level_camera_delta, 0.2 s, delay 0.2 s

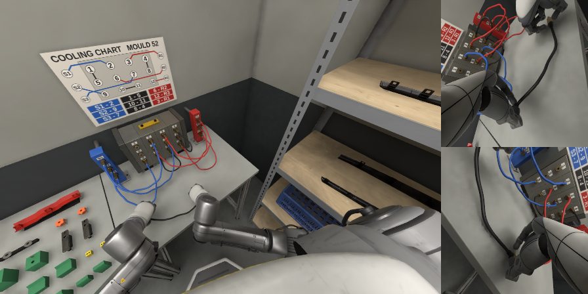R -84 697 320, 26 91 33, -76 -2 65, 9, tips 17 32 122, 19 69 123, 6 47 80, -11 43 71. L -311 660 208, -38 92 5, -13 0 -99, 0, tips 18 -40 123, 19 -62 124, 7 -48 70, -11 -46 62. Base. Camera 713, 0 72 69, 100 0 0

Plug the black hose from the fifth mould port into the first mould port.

R500509498500500500499t500500500i500500500m500500500r500500499 L500500500t500495498i501505498m500500500r500500500 B500500500
